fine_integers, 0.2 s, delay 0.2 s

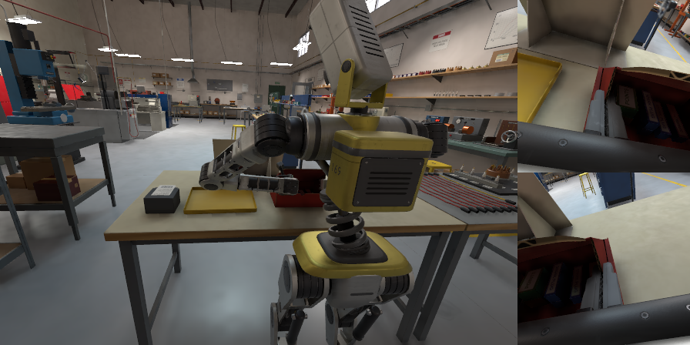R 427 -111 109, 94 1 -33, 0 -100 -2, 2. L 424 115 111, 95 2 -33, 3 -100 3, 2. Base. Camera -512 311 485, 94 -10 -32, -9 -99 5
42678,-11117,10946,-25442,262,-18108,182,42442,11518,11111,25519,724,18213,182,0,0,0

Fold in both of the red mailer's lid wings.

42593,-11090,10525,-25277,262,-18478,97,42319,11591,10498,25312,644,18541,0,-21,1,-4
